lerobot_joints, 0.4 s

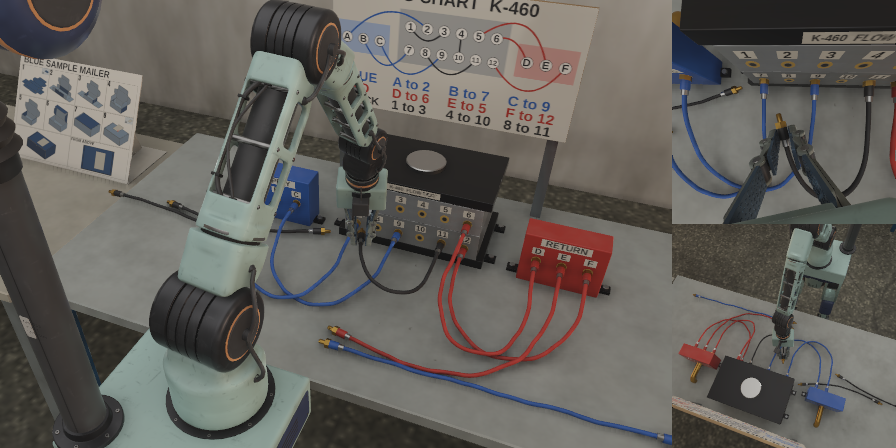R joints 7 35 3 109 10 22 -30, 568 -17 951, 25 7 -97, 29 -96 0, 17. Torso joints 437. Base. Camera -427 -351 1782, 74 29 -61, 37 -93 0
{"j1.pos": 6.6, "j2.pos": 35.5, "j3.pos": 2.5, "j4.pos": 108.6, "j5.pos": 10.3, "j6.pos": 22.4, "j7.pos": -30.3, "grip.pos": 13, "t1.pos": 436.5, "forward.pos": 0.0, "left.pos": 0.0, "turn_left.pos": 0.0}

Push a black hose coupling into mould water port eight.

{"j1.pos": -2.5, "j2.pos": 42.5, "j3.pos": -6.1, "j4.pos": 103.1, "j5.pos": 13.8, "j6.pos": 19.4, "j7.pos": -13.9, "grip.pos": 0, "t1.pos": 436.6, "forward.pos": 0.1, "left.pos": 0.0, "turn_left.pos": 0.0}
